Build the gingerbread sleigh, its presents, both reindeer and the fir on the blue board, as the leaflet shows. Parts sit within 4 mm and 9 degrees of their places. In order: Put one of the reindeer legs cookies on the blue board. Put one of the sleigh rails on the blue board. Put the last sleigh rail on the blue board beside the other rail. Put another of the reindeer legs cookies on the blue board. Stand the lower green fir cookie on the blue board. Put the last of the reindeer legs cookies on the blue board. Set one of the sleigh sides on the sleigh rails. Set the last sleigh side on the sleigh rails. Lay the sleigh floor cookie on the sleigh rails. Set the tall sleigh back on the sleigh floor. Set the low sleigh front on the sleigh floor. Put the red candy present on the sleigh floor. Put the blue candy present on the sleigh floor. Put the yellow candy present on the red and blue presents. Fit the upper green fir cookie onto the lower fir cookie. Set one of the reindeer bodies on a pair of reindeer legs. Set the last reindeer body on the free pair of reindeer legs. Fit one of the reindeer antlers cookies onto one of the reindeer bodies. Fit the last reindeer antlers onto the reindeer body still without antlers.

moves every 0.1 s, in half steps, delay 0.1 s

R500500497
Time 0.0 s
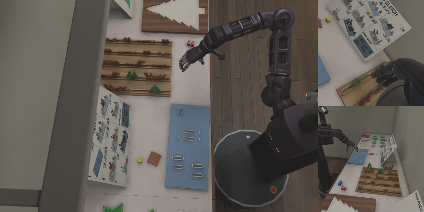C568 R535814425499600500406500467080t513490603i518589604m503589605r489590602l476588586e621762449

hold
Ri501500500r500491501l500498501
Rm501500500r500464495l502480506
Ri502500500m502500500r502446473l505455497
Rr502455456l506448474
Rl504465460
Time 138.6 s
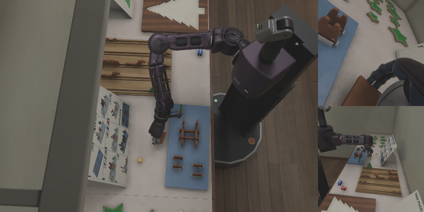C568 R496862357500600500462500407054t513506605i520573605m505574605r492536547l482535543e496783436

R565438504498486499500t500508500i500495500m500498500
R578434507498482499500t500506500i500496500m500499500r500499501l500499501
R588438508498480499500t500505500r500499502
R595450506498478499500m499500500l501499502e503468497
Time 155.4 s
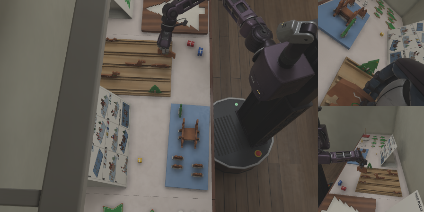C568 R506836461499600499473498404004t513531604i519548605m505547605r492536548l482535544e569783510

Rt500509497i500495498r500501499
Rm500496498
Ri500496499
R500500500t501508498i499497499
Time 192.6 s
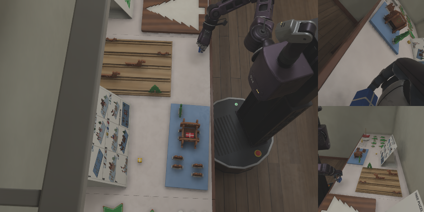C568 R554857477483598504477500403021t513516605i513562605m505537554r492534548l482534544e624791514

R416480429502530501500t501514497i501487497r500501499l500501499e403494517
R417478419500534503500t501516497i501486497r500501499e396500510
R422478410500534503500m500501499e388504503
R428478406499536502500t501515497e373494493
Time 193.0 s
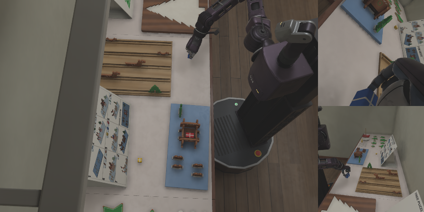C568 R538853464484598508459501409020t513516605i513561605m505537554r492535548l482535543e605790517

R432476404500538503500t501514497e357472481
R441476398500538503500t501513497i502487497
R449476394499538502500t500512498i501488498
R456476392499540504500i501489498
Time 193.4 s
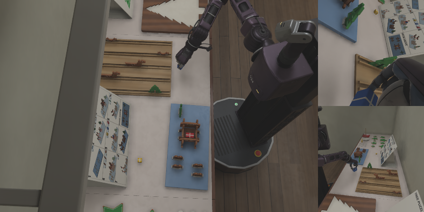C568 R525849445486598512437501422021t513516605i513562605m505538553r492536547l482535543e577786514

R464476389499540504500i501488498
R474478387499540502500t501512498
R482478384500540500500t501511498i502489498e374472364
R495480381500540500500t501510498e390456346
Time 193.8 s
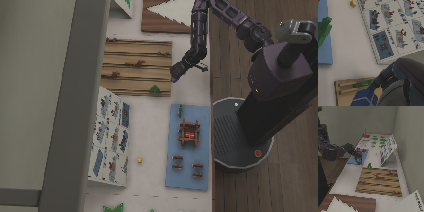C568 R517844423489598515418499443021t512516605i512562605m505538553r492536547l482535543e547781495

R505480382499540502500t501509498i501491498e413436329
R516480384499538502500e442414314
R525478386502538501500t501511498i501490498e471402308
R532478390502536501500t501515497i501486497e501416313
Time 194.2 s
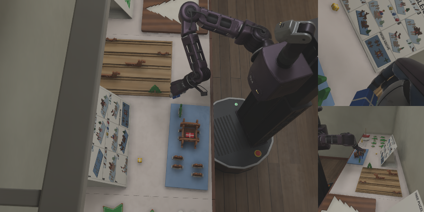C568 R517840399493598517405499468021t513516604i513562605m505538553r492536547l482535543e528769460

R538482390500534503500t501519496i502482496e522436326
R545488388499534502500i502482495e540450336
R548492390500532500500e552472346
R549498405500528500500t501517497i502484496e551488377
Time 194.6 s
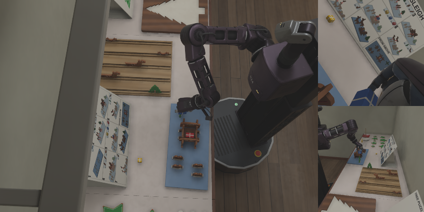C568 R524837377497598519400498493021t513516604i512561605m505538553r492536547l482535543e531754423

R543504426500522500500t501515497i502486497e545500406
R527520457500512500500t501514497i502487497
R510534485t501513498i502488498
R501528498t501512498i501489498
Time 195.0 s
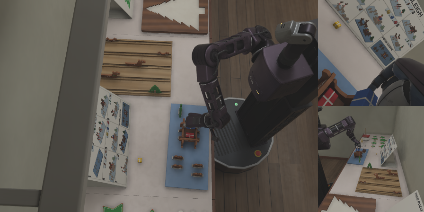C568 R532838361500598520400498509021t513516605i513561605m505538553r492536547l482535543e540754403

hold
Rt501511498
Ri501490498
Rt501510498
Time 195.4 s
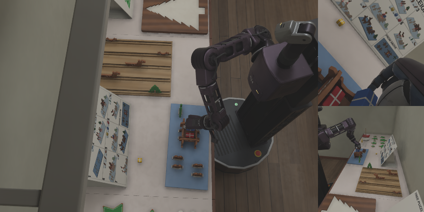C568 R532842361500598520400498509021t513516605i513562605m505538553r492536547l482535543e540757401

Ri501491498
R502500501
R504500501t500512498i501489498
R504500501t501515497i502485497
Rt501518496i502482496
